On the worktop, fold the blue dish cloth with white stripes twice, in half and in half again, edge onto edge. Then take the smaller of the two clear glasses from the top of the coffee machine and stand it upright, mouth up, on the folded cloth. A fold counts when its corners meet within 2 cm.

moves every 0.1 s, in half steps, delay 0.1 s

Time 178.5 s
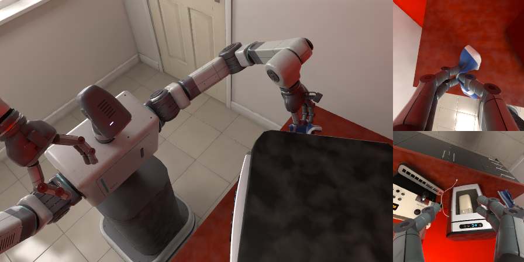C552 R424626323547587482536500593069t500456646i512543646m488543647e350640282 L572686400543589489441519421000t500508646i512495647m488495647e519681484

L476536474503500516500
L475538472503500514500
L473538470503500514500
L473536470503500514500
L473536470503500514500
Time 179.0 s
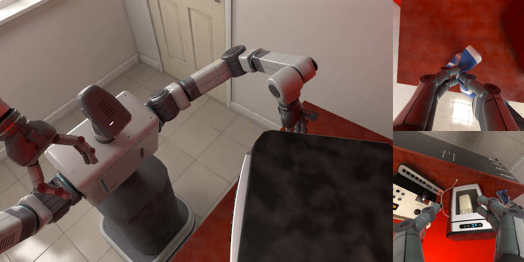C552 R424625323547587482536500593069t500456646i512543646m488543647e350640282 L566697393531595492439513422000t500508646i512495647m488495647e522681480

L475536468503500514500e510494475
L479534468503500514500
L479532470503500514500
L480528478503500512500
L487514487
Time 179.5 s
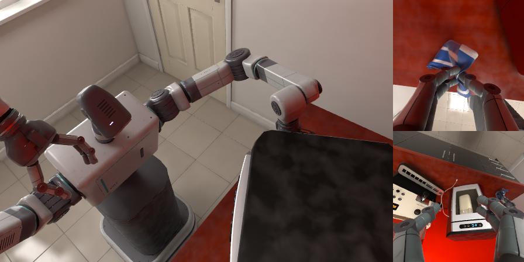C552 R424625323547587482536500593069t500456646i512543646m488543647e350640282 L560707385519598496438508422000t500508646i512495647m488495647e525681474

L492502497500500502500
R496498502
hold
hold
hold
